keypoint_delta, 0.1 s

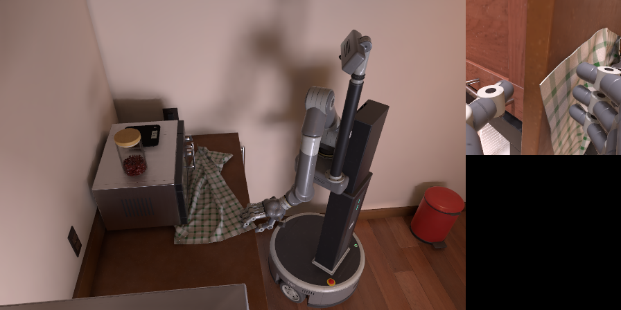R 67 1258 1024, -78 61 -13, -61 -79 -10, 74, tips 0 -50 176, 30 48 178, 0 48 178, -30 47 178. Camera 2166, -1 64 77, 100 1 0

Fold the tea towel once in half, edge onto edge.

R500504500503504500497497499t500500500i500500500m500500500r500501500
